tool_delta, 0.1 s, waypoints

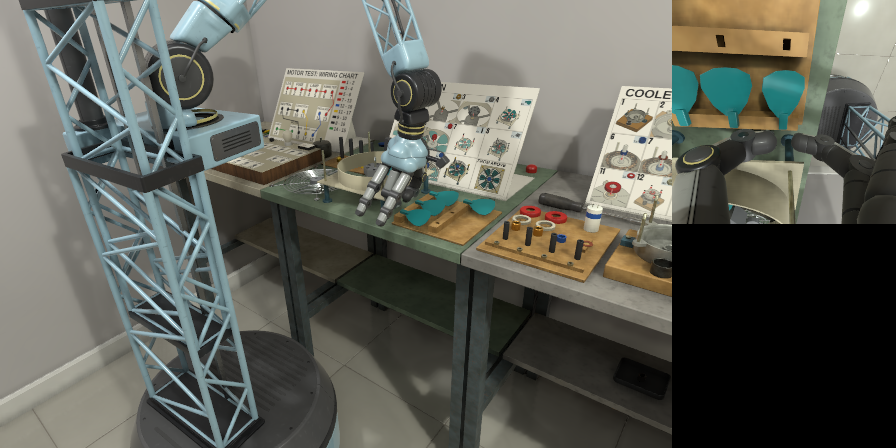R 126 470 1033, -11 99 10, -68 -1 -74, 16, tips 0 -21 158, 30 125 157, 0 19 161, -30 125 157. Camera 1322, -4 45 89, 100 8 0

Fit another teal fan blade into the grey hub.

R505499518t500500500i500501500m500499500r500500500
